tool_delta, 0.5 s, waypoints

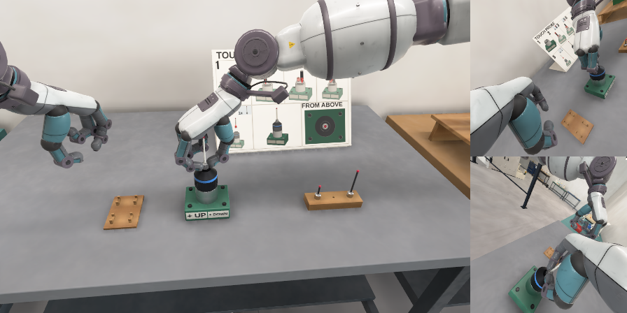R -63 375 485, -4 100 -1, -93 -5 -37, 0, tips 25 42 133, 28 70 136, 9 56 79. L -288 328 460, 0 100 0, -34 0 -94, 13, tips 24 -35 133, 26 -82 136, 9 -55 93. Camera 1343, 1 58 81, 100 -1 0

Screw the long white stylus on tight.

R501502501500502469505t499495500i500505500m500500500 L500500500t500501500m499500500
